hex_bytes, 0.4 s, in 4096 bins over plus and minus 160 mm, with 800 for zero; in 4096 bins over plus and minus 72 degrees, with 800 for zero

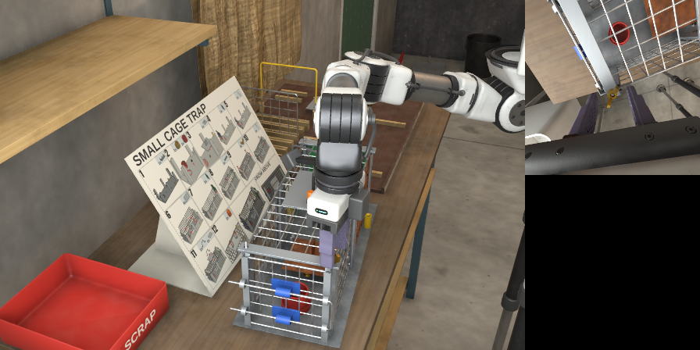R 98 549 696, 0 100 0, 48 0 88, 43. Base. Camera 732, -1 51 86, 100 2 0

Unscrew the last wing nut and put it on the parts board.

7FD8007FD7FE7FDCE99C9800800800
